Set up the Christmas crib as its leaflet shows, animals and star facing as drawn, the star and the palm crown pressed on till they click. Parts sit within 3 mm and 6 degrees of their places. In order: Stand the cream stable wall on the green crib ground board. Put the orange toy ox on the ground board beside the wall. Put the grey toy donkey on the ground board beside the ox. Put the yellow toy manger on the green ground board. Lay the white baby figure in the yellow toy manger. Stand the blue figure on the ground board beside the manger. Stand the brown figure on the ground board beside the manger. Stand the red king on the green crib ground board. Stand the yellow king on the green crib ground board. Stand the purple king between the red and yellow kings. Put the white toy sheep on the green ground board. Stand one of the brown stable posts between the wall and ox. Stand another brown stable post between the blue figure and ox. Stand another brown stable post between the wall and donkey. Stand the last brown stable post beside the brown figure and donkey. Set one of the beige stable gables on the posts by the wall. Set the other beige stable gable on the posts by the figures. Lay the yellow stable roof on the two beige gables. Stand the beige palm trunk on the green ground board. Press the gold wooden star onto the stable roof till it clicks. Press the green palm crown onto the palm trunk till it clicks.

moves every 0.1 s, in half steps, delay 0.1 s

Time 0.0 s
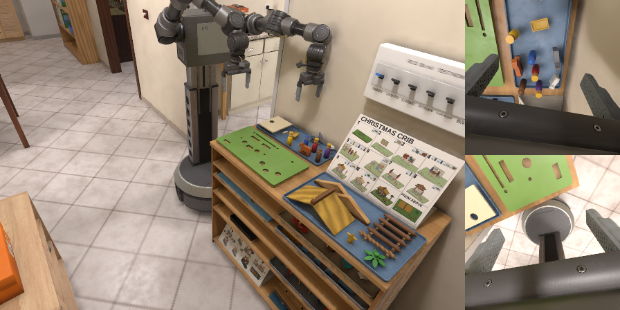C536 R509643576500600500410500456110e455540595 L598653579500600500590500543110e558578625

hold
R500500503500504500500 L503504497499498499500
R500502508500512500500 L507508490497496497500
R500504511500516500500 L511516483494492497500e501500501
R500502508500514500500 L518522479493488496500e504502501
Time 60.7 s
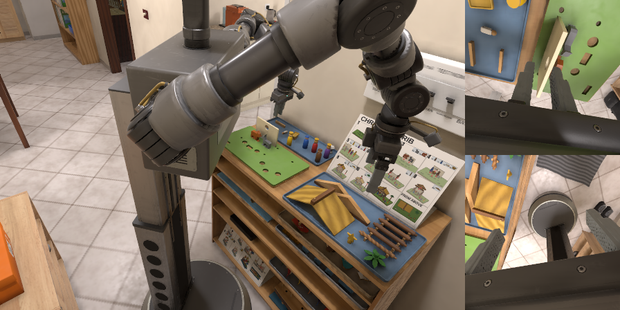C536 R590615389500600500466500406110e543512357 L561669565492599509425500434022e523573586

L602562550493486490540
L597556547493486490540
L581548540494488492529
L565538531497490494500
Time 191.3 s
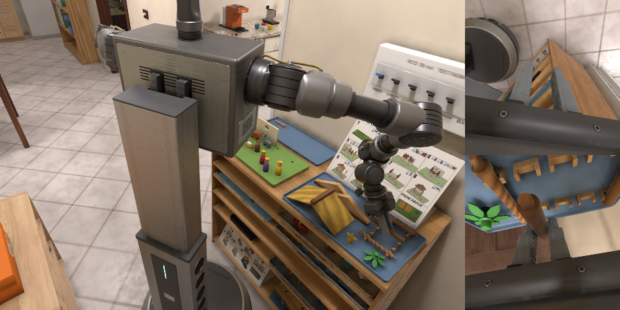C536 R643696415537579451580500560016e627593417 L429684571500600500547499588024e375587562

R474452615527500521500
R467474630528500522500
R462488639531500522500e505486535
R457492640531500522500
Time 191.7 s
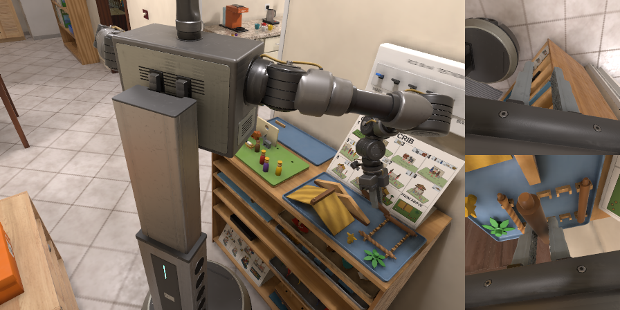C536 R637687438525591466580500560016e629586416 L429684570500600500547499588024e375587562

R452490640533500524500
R445490636531500522500
R442490628530500521500
R439490625530500521500
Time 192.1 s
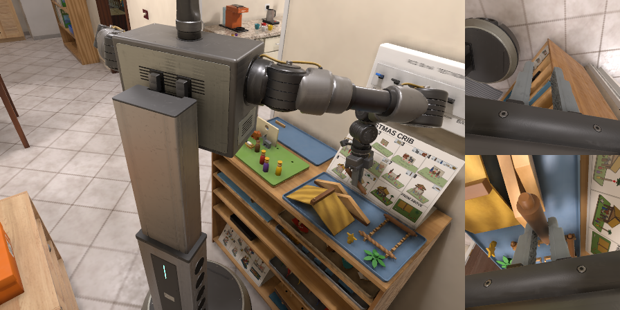C536 R626686465510599486580500560016e629584424 L429684571500600500547499588024e375587562

R436488625530500521500e498504540
R436488625530500521500e498502540
R433486625530500521500e496504541
R429484621531500522500
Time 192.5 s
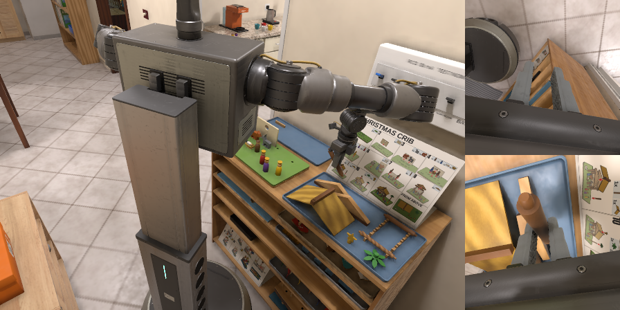C536 R612683490495600506580500560016e628585432 L429684571500600500547499588024e375587562

R423486621531500522500
R419490620531500522500
R419490620530500521500
R418488618531500522500
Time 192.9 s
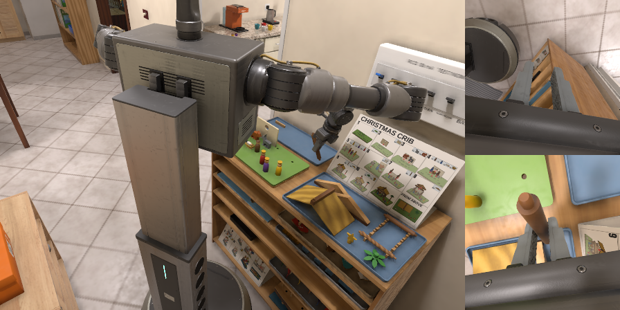C536 R596681514480594526580501561016e626589441 L429684570500600500547499588024e375587562

R415490615534500522500e482536541
R412492610536502524500e479542538
R410496605537502525500e475552534
R416502597536500524500
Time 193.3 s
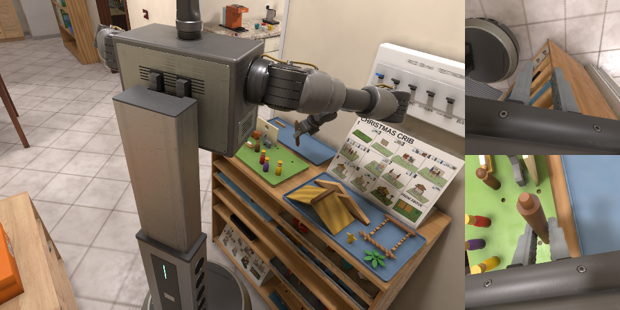C536 R578679537465582546580501561016e622596450 L429684571500600500547499588024e375587562

R429520584533500521500
R441544568526500517500
R468562538516502510500
R490564513
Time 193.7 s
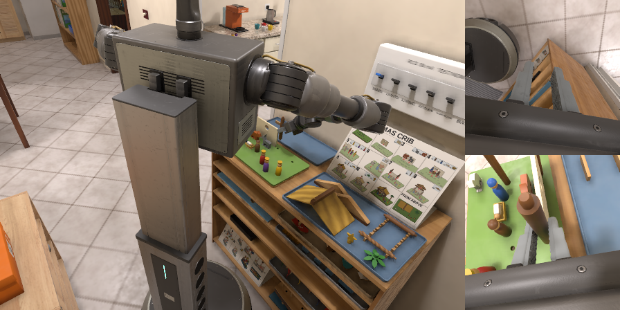C536 R563684552454565560579500561016e615609456 L429684571500600500547499588024e375587562

R503552497
R501536496
R503518497
R501508499
